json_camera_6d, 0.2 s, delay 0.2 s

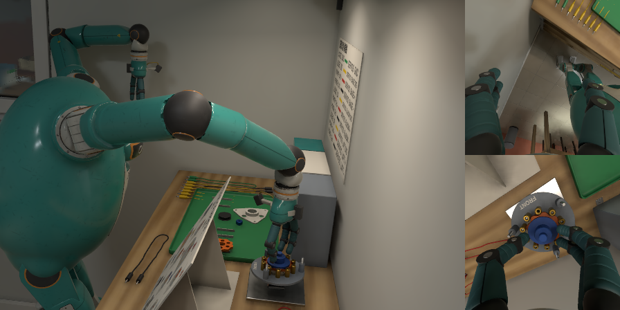R 114 235 1199, -7 95 31, 55 -22 81, 43, tips 0 -30 145, 12 30 146, -12 30 146. L -340 -197 1788, -7 95 31, 34 32 -88, 126, tips 0 75 145, 12 -74 147, -12 -74 147. Base. Camera 691, 7 -95 -31
{"right": {"position": [0.114, 0.235, 1.199], "rotation": [-0.834, -0.226, 0.504, 0.548, -0.224, 0.806], "gripper": 0.043, "thumb": [0.000, -0.030, 0.145], "index": [0.012, 0.030, 0.146], "middle": [-0.012, 0.030, 0.146]}, "left": {"position": [-0.340, -0.197, 1.788], "rotation": [0.937, -0.050, 0.346, 0.344, 0.317, -0.884], "gripper": 0.126, "thumb": [0.000, 0.075, 0.145], "index": [0.012, -0.074, 0.147], "middle": [-0.012, -0.074, 0.147]}, "base": [0.000, 0.000, 0.000]}

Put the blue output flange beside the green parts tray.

{"right": {"position": [0.113, 0.244, 1.201], "rotation": [-0.834, -0.225, 0.504, 0.548, -0.225, 0.806], "gripper": 0.040, "thumb": [0.000, -0.029, 0.146], "index": [0.012, 0.027, 0.146], "middle": [-0.012, 0.027, 0.146]}, "left": {"position": [-0.341, -0.197, 1.788], "rotation": [0.937, -0.050, 0.346, 0.344, 0.317, -0.884], "gripper": 0.126, "thumb": [0.000, 0.075, 0.145], "index": [0.012, -0.074, 0.147], "middle": [-0.012, -0.074, 0.147]}, "base": [0.000, 0.000, 0.000]}
